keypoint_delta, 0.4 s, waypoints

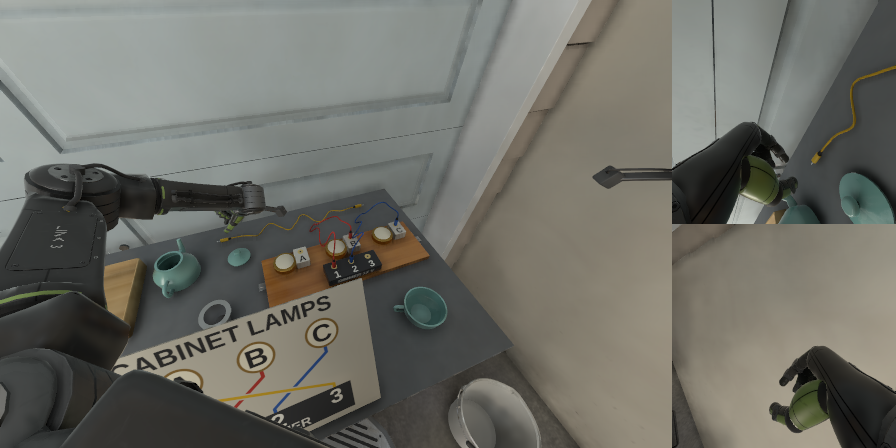R 607 298 252, 43 81 -39, 72 -5 69, 14, tips 15 26 124, 16 67 126, 6 43 74, -10 40 67, -21 39 60. L -346 540 518, -56 81 -18, 35 4 -94, 11, tips 15 -29 125, 16 -66 126, 6 -43 75, -10 -40 66, -21 -39 59. Base. Head 17 46. Camera 643, 0 72 70, 100 0 0

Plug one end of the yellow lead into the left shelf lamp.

R500500500503500503497500497t500501500i500501500m499500500r500500500l500500500 L477576526464470492462466501t500501500i500500500m500500500r500500500l500500500 B500500500
